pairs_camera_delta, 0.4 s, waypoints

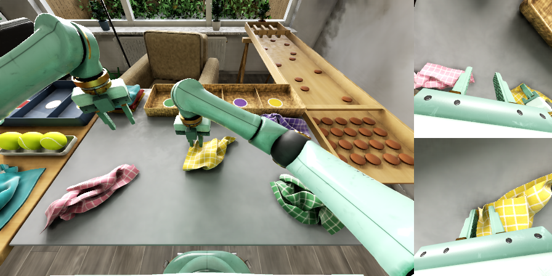R -40 20 522, 5 63 78, 99 4 -9, 25. L -262 -48 426, 0 62 78, 90 -34 27, 46. Base. Head 0 52. Camera 1206, 0 -62 -78

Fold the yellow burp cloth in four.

R: position x=+4 y=+4 z=+5 rotation rx=+0.0 ry=-0.5 rz=+0.4 grip=-11 | L: position x=+0 y=-1 z=+1 grip=-1 | head pan=-0.1 tilt=+0.0
